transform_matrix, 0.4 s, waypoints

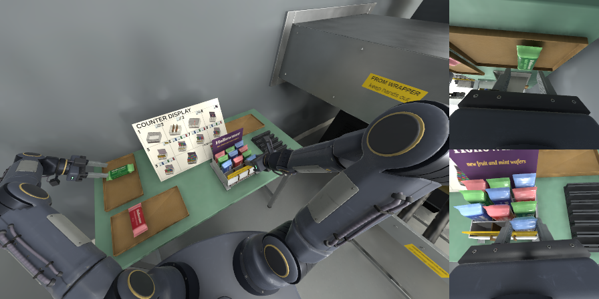R 427 -263 972, 67 22 -71, 32 -95 1, 49. L 586 421 933, 17 -69 -71, 97 24 0, 56. Base. Camera 48 -21 1535, 63 -18 -75, -27 -96 0
right matrix: 0.668 0.319 0.673 0.427 0.235 -0.948 0.215 -0.263 0.706 0.015 -0.708 0.972; gripper: 0.049
left matrix: -0.166 0.972 0.167 0.586 0.686 0.236 -0.688 0.421 -0.708 0.000 -0.706 0.933; gripper: 0.056
base: 0.000 0.000 0.000

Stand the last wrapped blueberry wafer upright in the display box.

right matrix: 0.667 0.325 0.670 0.428 0.241 -0.945 0.220 -0.263 0.705 0.015 -0.709 0.971; gripper: 0.039
left matrix: -0.179 0.968 0.177 0.591 0.685 0.252 -0.684 0.424 -0.706 -0.001 -0.708 0.887
